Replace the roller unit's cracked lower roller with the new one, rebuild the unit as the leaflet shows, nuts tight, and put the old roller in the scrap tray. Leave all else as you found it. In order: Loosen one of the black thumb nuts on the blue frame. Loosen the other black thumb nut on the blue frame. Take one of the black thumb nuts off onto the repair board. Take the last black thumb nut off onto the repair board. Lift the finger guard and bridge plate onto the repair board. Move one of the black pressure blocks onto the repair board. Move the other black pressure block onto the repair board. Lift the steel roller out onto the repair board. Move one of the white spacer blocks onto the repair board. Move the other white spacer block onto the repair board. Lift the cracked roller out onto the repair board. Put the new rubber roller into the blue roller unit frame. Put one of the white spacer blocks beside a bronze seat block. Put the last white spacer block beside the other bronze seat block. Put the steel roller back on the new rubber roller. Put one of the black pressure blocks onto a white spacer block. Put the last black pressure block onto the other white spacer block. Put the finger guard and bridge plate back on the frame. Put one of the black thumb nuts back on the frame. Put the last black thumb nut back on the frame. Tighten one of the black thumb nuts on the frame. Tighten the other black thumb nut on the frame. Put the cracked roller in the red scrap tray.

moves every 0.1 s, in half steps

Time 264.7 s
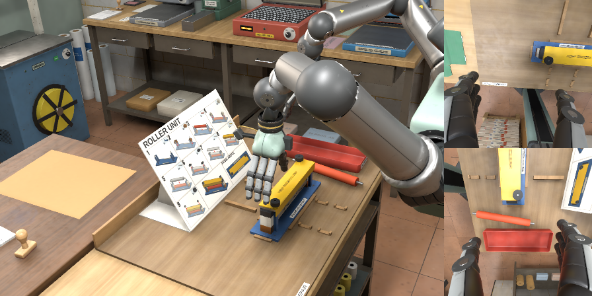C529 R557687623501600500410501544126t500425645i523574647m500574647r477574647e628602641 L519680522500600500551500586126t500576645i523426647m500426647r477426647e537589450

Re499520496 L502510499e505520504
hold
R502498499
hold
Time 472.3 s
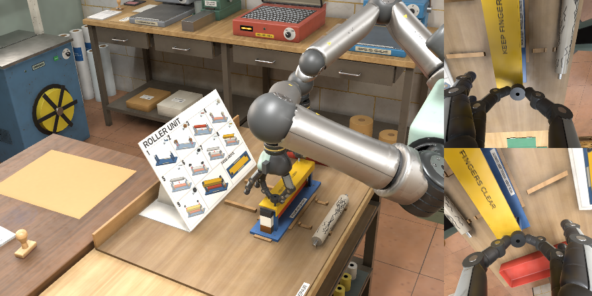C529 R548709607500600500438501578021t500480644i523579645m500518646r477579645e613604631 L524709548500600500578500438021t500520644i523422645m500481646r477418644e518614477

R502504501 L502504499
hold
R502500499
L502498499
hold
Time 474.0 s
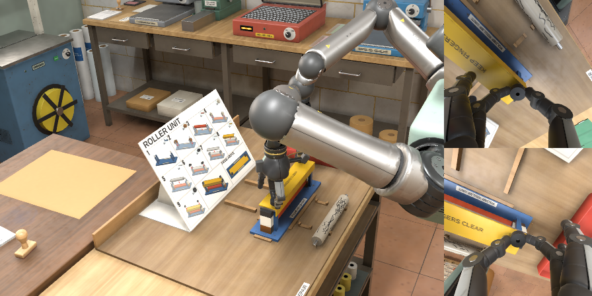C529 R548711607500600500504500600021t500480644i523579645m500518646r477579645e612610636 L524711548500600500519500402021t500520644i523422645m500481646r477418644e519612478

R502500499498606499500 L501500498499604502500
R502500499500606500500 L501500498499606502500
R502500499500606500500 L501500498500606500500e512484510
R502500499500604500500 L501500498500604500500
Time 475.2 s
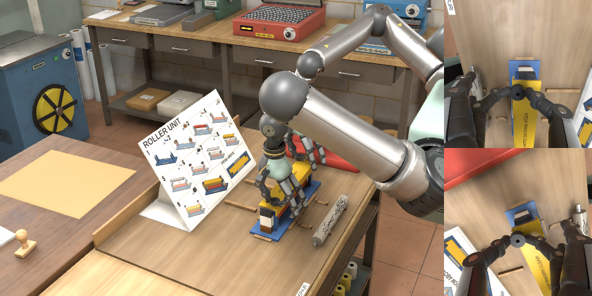C529 R548712607500600500558500419021t500480644i523579645m500518646r477579645e611616639 L523711547500600500424500565020t500520645i523422645m500481646r477418644e524604480

R502500501500606500500e497498497 L504500499500604500500
R502500499500606500500 L504500499500606500500e499502504
R504500499500606500500e498506501 L504500499500606500500e495508503
R504500501500606500500e499494496 L504500499500606500500
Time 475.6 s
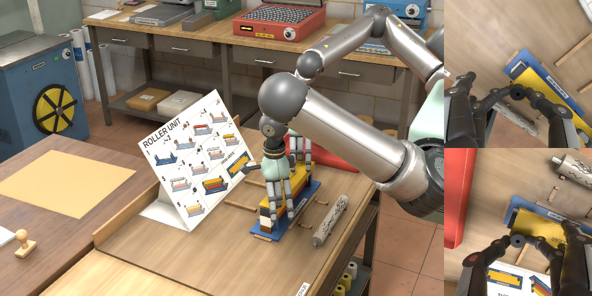C529 R548712607500600500492500400021t500480644i523579645m500518646r477579645e611617639 L523712547500600500484500599020t500520645i523422645m500481646r477418644e523605480

R502500499500604500500 L504500499500604500500e499502504
R502500499500606500500e496508501 L505500497500606500500e495508503
R502500499500606500500e497498497 L505500497500606500500
R504500499500606500500 L505500497500606500500
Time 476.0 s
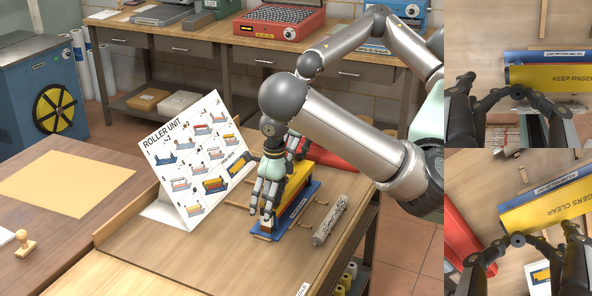C529 R548712607500600500424500435021t500480644i523579645m500518646r477579645e611616639 L523712548500600500558500581020t500520644i523422645m500481646r477418644e524604480

R504500499500604500500e495512503 L505500497500604500500e496506501
R502502499500608500500e495500496 L503500497500606500500
R502500499500604500500e495496495 L503500497500604500500
R502500499500584500500 L503500497500586500500
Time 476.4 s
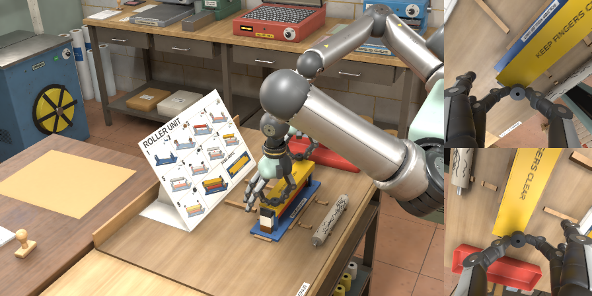C529 R548712607500600500400500509021t500480644i523579645m500518646r477579645e612616639 L524712548500600500599500516020t500520645i523422645m500481646r477418644e525603481

R502500499500562500500 L503500497500562500500
R502500499500534500500 L503500497500534500500
R502500499500512500500
hold
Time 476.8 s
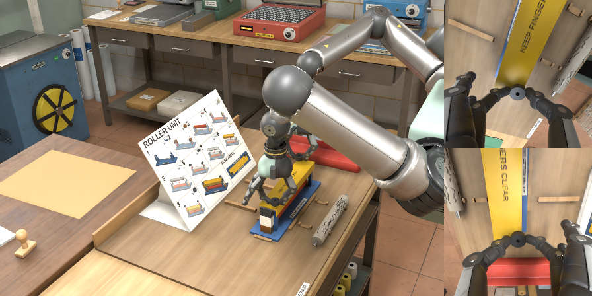C529 R548712607500600500411500546021t500480644i523579645m500518646r477579645e611618640 L524712548499600500597501477020t500520644i523422645m500481646r477418644e526602481

hold
R502500499500496500500t500510496m500484494 L501500496t500489496m500517494
R502502499500494500500t500501500m500499500 L501500496498494499500t500499500m500501500
R502500499500488500500t500499500m500501500 L502500494498488499500t500501500m500499500
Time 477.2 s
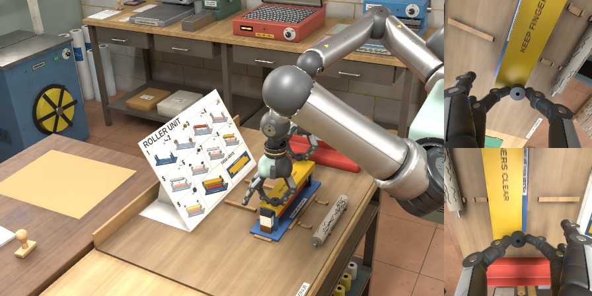C529 R548712607500600499411500545021t500480644i523579645m500519646r477579645e611618640 L524712548499600500597501477021t500520645i523422645m500481646r477418644e526602481

R502500499501480498500 L500500494500480500500
R501502498501462498500t500499500e494490490 L499500496500462500500t500501500
R501500498500440500500t500499500m500500499 L501500498500440500500t500501500m500500499
R501498498499416502500t500495500i500502499m500504500r500502499 L502498499500418500500t500505500i500498499m500496500r500499499
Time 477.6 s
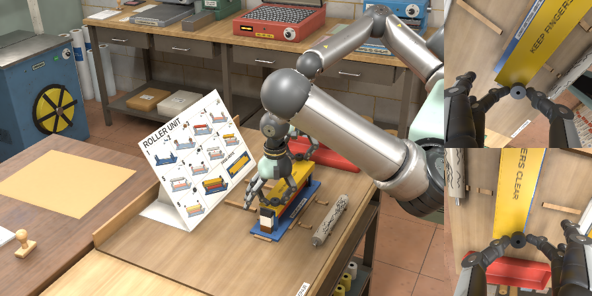C529 R548712607501600500403501525026t500478645i523579645m500521646r477579645e611616639 L524712547500600499600500499025t500522645i523422645m500479646r477418644e524604481

R502496501499400502500t500493500i500512493m500505500r500512493e499482489 L502498501502402501500t500506500i500488494m500494500r500489493
R502498499500394500500t500495500i500515491r500514492 L502498501502394501500t500507499i500486492m500495500r500487492
R502498499502392501500i500516490r500514492 L502500499500392500500t500503500i500486492r500485490
R502498499500392500500i500514490m500501500r500513491e498480485 L501498498500392500500i500487491r500488491e491516502
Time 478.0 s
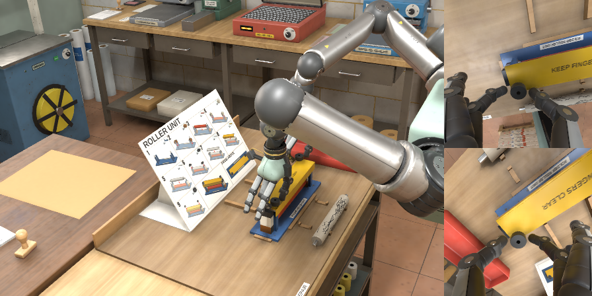C529 R548712607500600500412500453035t500473645i523590639m500526646r477589639e612613637 L524712547500600500575500566036t500528645i523412640m500474646r477409638e521608479

R501498498500392500500r500510492 L502498501500392500500i500490493r500491493
R502498499500392500500i500506495r500506495 L502498501500392500500i500492493
R502498499500394500500e499480483 L502500499500392500500i500495496
R502498501500392500500r500504496 L502500499500392500500i500497497r500499499
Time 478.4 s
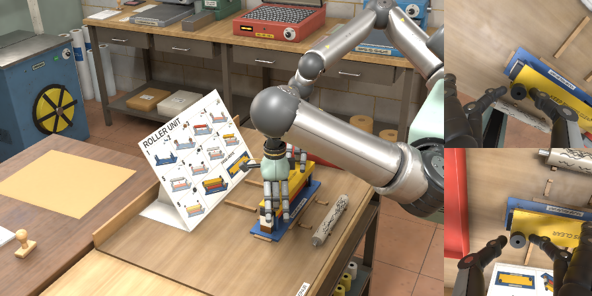C529 R548712607500600500483500401036t500472645i523601630m500526646r477600632e612608634 L524712547500600500493500600037t500528645i523399631m500474646r477398630e519612478

R502498499500392500500i500501499e497498497 L502498499500394500500e493514502
R501498498500392500500r500502498 L501498498500392500500
R500500500499394502500r500504496e497508503 L502498501500392500500
R502498501499394502500r500504496 L502500501500392500500
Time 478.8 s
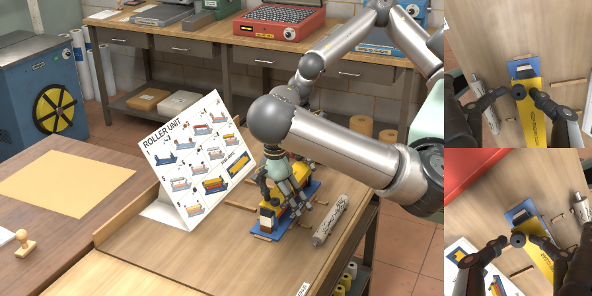C529 R548712607500600500559500419036t500472645i523602629m500526646r477599632e612607633 L524712547500600500423500564037t500528645i523398629m500474646r477399631e517615477

R502498499500392500500 L502498501500392500500r500498498e495512505
R502496499500390500500e494502498 L502498499500392500500e504492507
R502498499500392500500 L503498497500392500500
R502500501500394500500e497510503 L502498499500394500500e497506503
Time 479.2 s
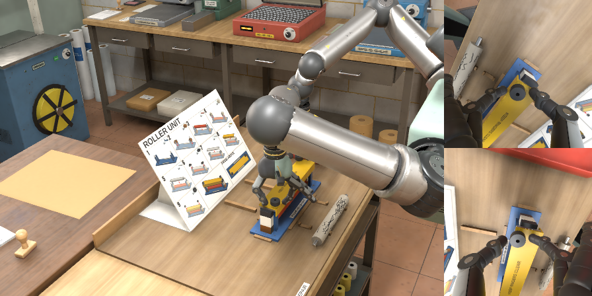C529 R548712607500600500599500487036t500472645i523602629m500526646r477599633e612607633 L524712547500600500401500489037t500528645i523398629m500474646r477399631e517615477

R502498499502392501500 L500498500500392500500e498506506
R502498499500392500500r500504496e498504501 L500498500500392500500e504494507
R502498499500392500500 L502498499500392500500
R502500499500392500500e497500497 L505498497500392500500e498508501
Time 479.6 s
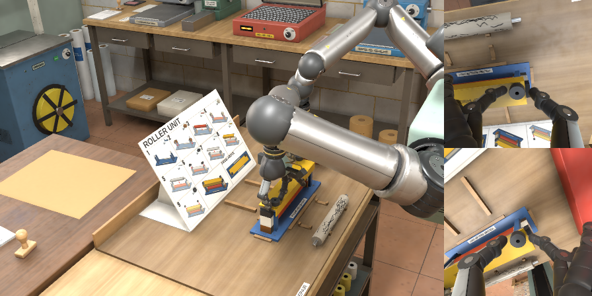C529 R548712607500600500578500563036t500472645i523602629m500526646r477599633e612607633 L524711547500600500439500420037t500528645i523398629m500474646r477399631e517615477

R502498499500392500500e498506501 L502500499500392500500e501498502
R502498499500392500500r500504496 L502498499500392500500e503492503
R502498501499394502500e498504501 L502498501500394500500
R502498499500390500500e497506503 L502498499500392500500
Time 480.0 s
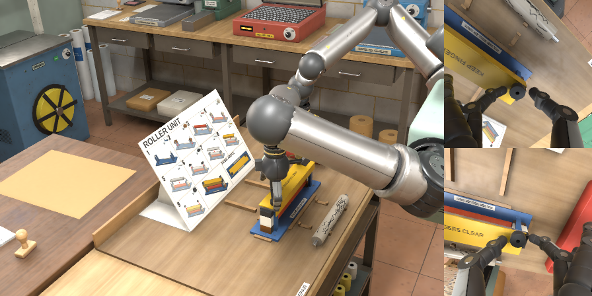C529 R548712607500600500509500600036t500472645i523602629m500526646r477598633e612606633 L524711547500600500515500401037t500528645i523398629m500474646r477399631e517615478

R502500499500394500500 L502498499500394500500
R501498498500414500500r500504496 L502498499500414500500e496510501
R501498498500438500500 L502498499500436500500e501496502
R502498499500466500500 L502498499500466500500
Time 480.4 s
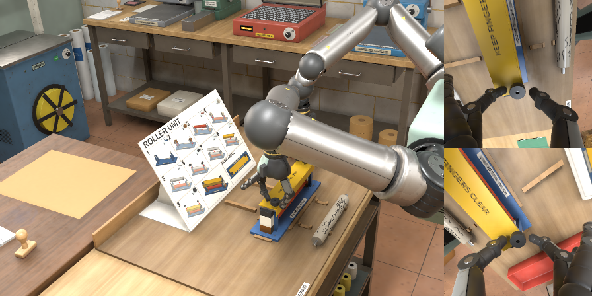C529 R548712607500600500451500587036t500472645i523602629m500526646r477598633e612605632 L524711547500600500568500427037t500528645i523398629m500474646r477399631e516617477

hold
Rr500504496
R502498501r500506494
Rt500501500m500499500r500505496 Lt500498500m500501501r500498498
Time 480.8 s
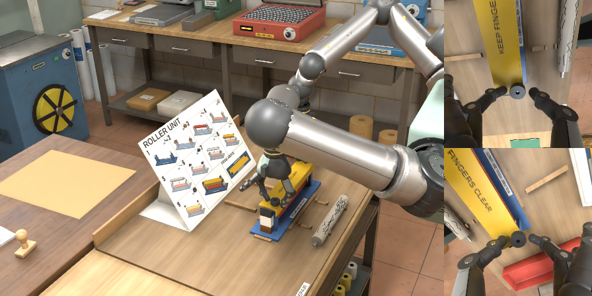C529 R548712607500600500443500582036t500472645i523602629m500526646r477598633e612605631 L524711548500600500575500434037t500528645i523398629m500474646r477399631e516617477

Rt500505500m500496500 Lt500495500m500504501
hold
Rm500496500 Lt500495500m500505500
Rt500504500m500496500 Lt500495500m500506500
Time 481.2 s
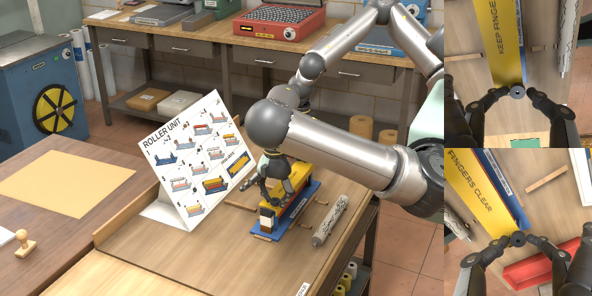C529 R548712607500600500443500582028t500477645i523602629m500522646r477602629e612605631 L524711547500600500575500434027t500523645i523398629m500478647r477400631e516617477

Rt500504500m500496500 Lt500495500m500506500
Rt500504500m500496500 Lt500495500m500501500
Rt500503499m500496499 Lt500497499m500507498r500498498
Rt500510496i500496504m500484494r500497502 Lt500489496i500502502m500519492r500501500
Rt500517493i500494505m500473488r500494505 Lt500482492i500505504m500530486r500503503
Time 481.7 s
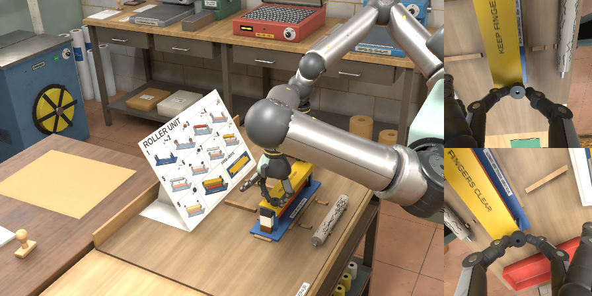C529 R548712607500600500443500582022t500479644i523601630m500519646r477601631e612605631 L524711548500600500575500434022t500520645i523398630m500480647r477402633e516617477

R502500499500504500500t500520491i500494505m500470485r500494505 L502500499500502500500t500480491i500506505m500533484r500506504
R502498499500522500500t500520492i500494505m500470486r500494505 L502498499502522501500t500480491i500506505r500506504
R502498499500546500500i500494505r500494505 L502498499502548501500i500506505r500506504
R501498498500574500500i500493505r500493505 L502498499500574500500i500507505r500507504e507486506
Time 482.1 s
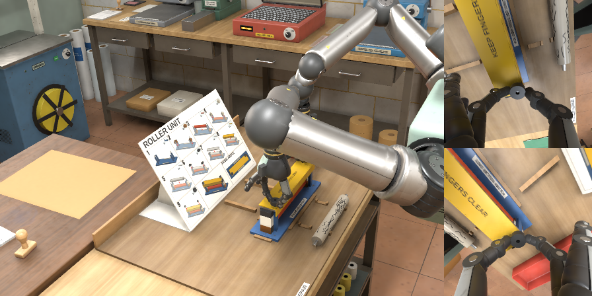C529 R548712607500600500464500593021t500480644i523594636m500519646r477594636e612606632 L524712547500600501557500418020t500519644i523405636m500481646r477409638e516617477

R501498498500592500500r500493505 L502498499499592502500i500507504r500507504
R502498499499600502500 L502498499499600502500i500507504r500507504
R502498499499602502500i500495503r500495503 L502498499500602500500i500507504r500507504e509486507
R502498499500604500500 L502498499498604499500i500506504r500507504
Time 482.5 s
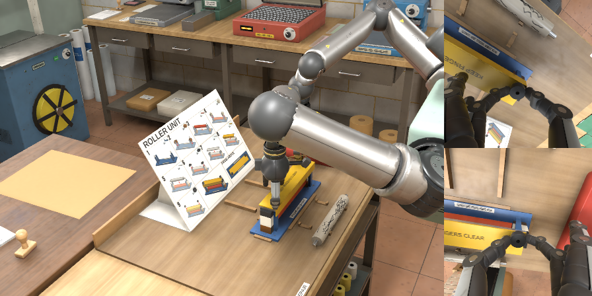C529 R548712607499600500528501596021t500480644i523589640m500519646r477588640e612610636 L524712547500600500496500400020t500519644i523413640m500481646r477416642e518613478

R502498499500604500500i500495503e492518506 L504498499500604500500i500506503r500506503
R502498499500602500500i500496502r500497501 L504498499500602500500i500506503
R502498499500600500500 L502498499500600500500i500506503r500503501e510482507
R502498501500604500500i500497501r500497502 L502498499500604500500
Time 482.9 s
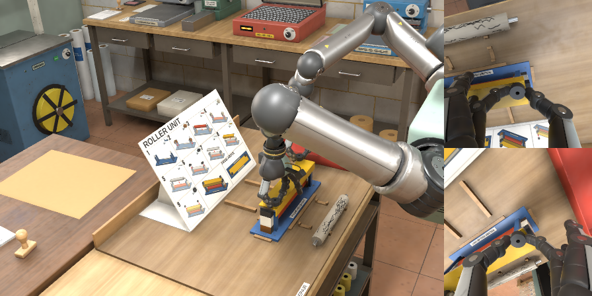C529 R548712607500600500587500549021t500480644i523583643m500519646r477584642e612614638 L524712547500600500427500431020t500519644i523420644m500481646r477422645e520609478

R502498501500602500500i500497501r500495502 L503498497500602500500
R502498501500604500500e495514505 L503496497500602500500e512482510
R502498499500604500500i500496502r500498501e497496495 L503496497499604502500
R502498499500604500500r500498501e496494493 L503498497499604502500
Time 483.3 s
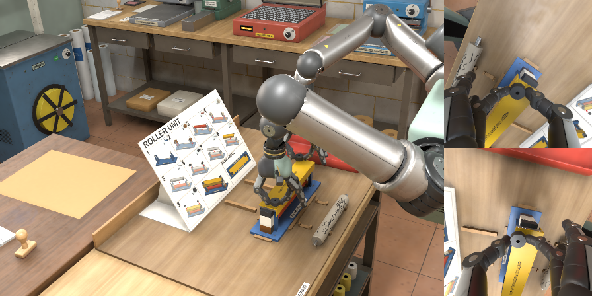C529 R548712607500600500594500466021t500480644i523579644m500518646r477580644e611616639 L524712548500600500401500510020t500519644i523422645m500481646r477423645e523605479

R502498499500602500500 L503498497500602500500
R502498499500602500500e495500496 L503498497500602500500e497504503
R502498499500602500500e495496495 L503498497499602502500
R502498499500602500500 L501498496500604500500
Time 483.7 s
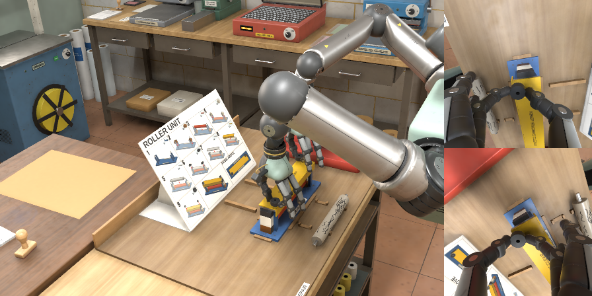C529 R548712607500600500544500410021t500480644i523578645m500518646r477578645e611616639 L524712547500600500436500577020t500520644i523422645m500482646r477423645e524604480

R502498499500602500500e496504499 L503498497500602500500e495506503
R502498499500602500500e496494493 L501498496499600502500
R502498499500604500500 L501498496500604500500
R502498499500604500500e496502499 L501496496500604500500e496508501
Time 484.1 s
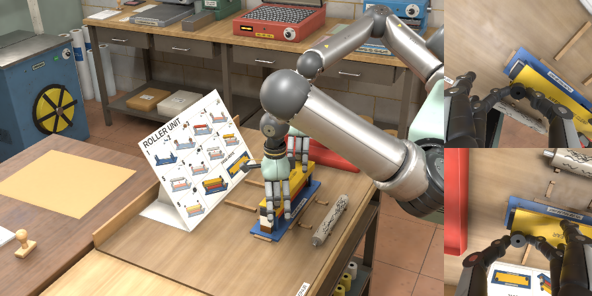C529 R548712607500600500470500405021t500480644i523578645m500519646r477578645e612617639 L524712547500600500507500600020t500520644i523422645m500482646r477423645e525603481

R502498499500604500500e495494495 L501498498500602500500
R502498499500604500500 L501498498502602501500
R502498499500602500500e496502499 L501496498502604501500e499502502
R502498499500602500500e496494493 L501498498500604500500e494510500
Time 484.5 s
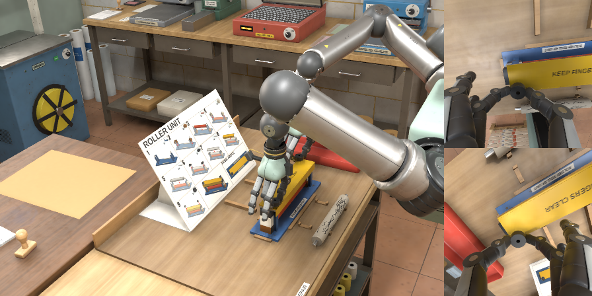C529 R548712607500600500412500452021t500480644i523578645m500519646r477578645e611617639 L524712548500600500574500567020t500520644i523422645m500482646r477423645e524604480

R502498499500604500500 L501498498500604500500
R502498499500602500500 L501496498500602500500
R502498499500598500500e495512503 L501496498500598500500
R502500499500584500500e496494493 L502498499502582501500
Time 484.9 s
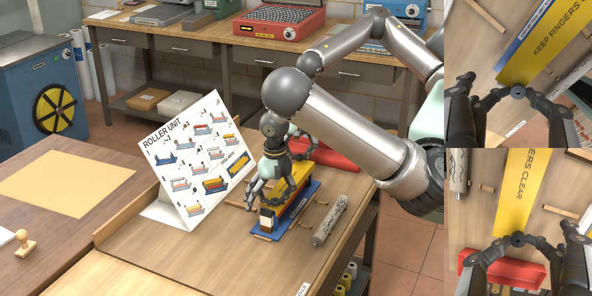C529 R548712607500600500403500525021t500480644i523578645m500519646r477578645e611618640 L524712548500600500600500500020t500520644i523422645m500482646r477423645e525603481

R501498498500562500500 L502498499502562501500
R501498498500534500500e497496497 L502496499500534500500
L502496499500512500500
hold
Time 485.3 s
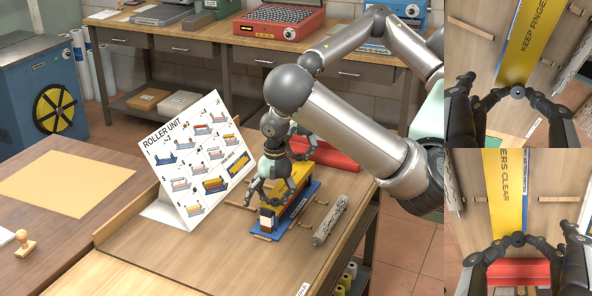C529 R548712607500600500411500545021t500480644i523578645m500518646r477578645e611617639 L524712548500600500598500478020t500520644i523422645m500482646r477423645e526601481

L502498499500500500500
hold
Rt500515494m500477490 Lt500484494m500524490
R502498499500498500500t500505498m500492497 L502496499500498500500t500495498m500509497
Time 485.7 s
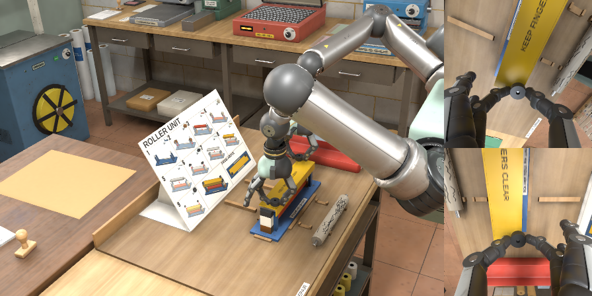C529 R548712607500600500410500544021t500480644i523578645m500519646r477578645e611617639 L524712548500600500598500479021t500520644i523422645m500481647r477423645e526601481

R502498499500496500500t500499500m500500501 L502496499500496500500t500501500m500500501
R501500498500490500500m500501500 L502498499500490500500m500499500
R501500498500480500500t500499500 L502498499500480500500t500501500
R502498499500462500500m500501500 L502498499500462500500t500501500m500500499
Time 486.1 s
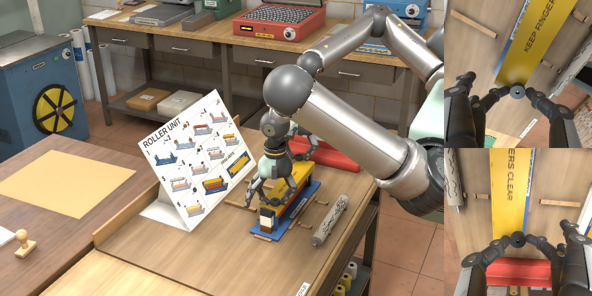C529 R548712607500600500406500533025t500478645i523578645m500521646r477578645e611616639 L524711548500600500600500490025t500522645i523422645m500479647r477423645e526601481

R502498499500442500500t500498500m500502500 L502498501500442500500t500503500m500498499
R502498499500420500500t500495500i500508496m500505500r500508496e499484489 L501500498500420500500t500506500i500492496m500495499r500492496
R502498499500402500500t500494500i500514492m500505500r500514492 L502500499500402500500t500507500i500486492m500494499r500484491
R502498499500394500500t500496500i500517489r500514492 L502498499500394500500t500504500i500484490m500496500r500483491e490516497
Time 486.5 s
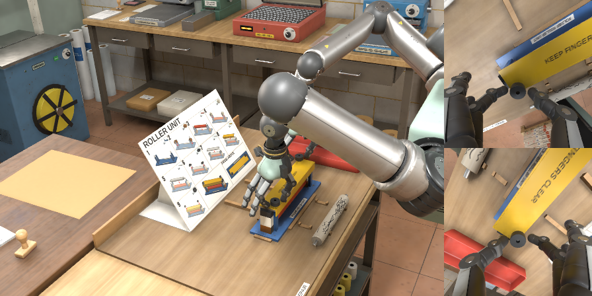C529 R548712607500600500404500471034t500473645i523586641m500525647r477587641e611613638 L524711548500600500586500551035t500527645i523414641m500474646r477413640e523605480

R502500499500392500500i500515490m500501500r500513491e498482485 L502498499500392500500i500487491m500499500r500484490
R502498499500392500500i500511492r500512491 L502498499500392500500i500490493r500489492
R502498499500392500500i500508494r500510492 L502498499499392502500r500493494
R502500499500392500500i500505496e498480485 L500500500499392502500i500495497
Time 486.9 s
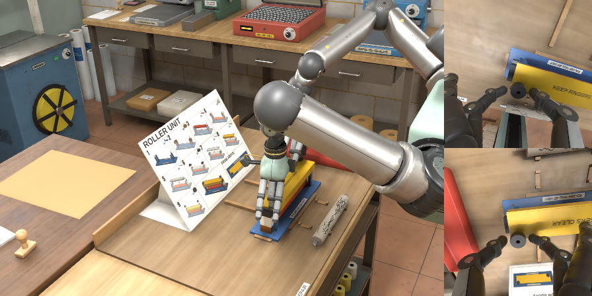C529 R548712607500600500455500411036t500472645i523600631m500526647r477600631e612610635 L524711547500600500522500598036t500528645i523402632m500474646r477400631e521608479

R500498500500394500500 L500500500500394500500i500496497
R500498500500394500500r500502499e497498497 L502498499500394500500i500497497r500497497e490516499
R502498499499392502500i500501499 L502498499500392500500
R502498499499392502500e498502499 L502498501500392500500i500497497
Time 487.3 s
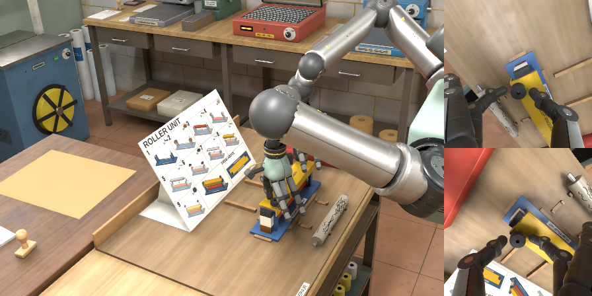C529 R548712607500600500533500406036t500472645i523602630m500526647r477603629e612607633 L524711547500600500445500584036t500528645i523401633m500474646r477399631e519612478

R502498501500392500500e497500497 L502500499500392500500i500496496
R502500499500392500500 L502498499500392500500i500496496
R502498499500394500500e496506501 L502498499500394500500e493512502
R502498499502392501500 L502498499500392500500
